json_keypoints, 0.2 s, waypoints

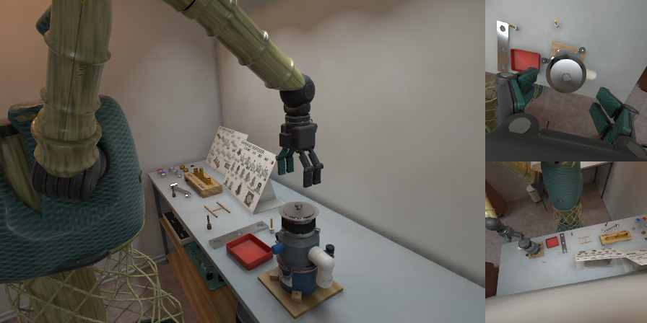R 658 -297 371, 0 0 -100, 27 -96 0, 99. Base. Camera 373 -966 667, 18 93 -32, 97 -22 -7
{"arm": {"points": [657.5, -297.0, 490.8, 641.7, -239.9, 370.7, 674.2, -354.5, 371.0]}, "base": [0.0, 0.0, 0.000]}

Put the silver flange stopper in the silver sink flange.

{"arm": {"points": [658.7, -296.4, 500.7, 640.6, -234.0, 380.2, 676.5, -361.0, 381.3]}, "base": [0.1, 0.0, 0.000]}
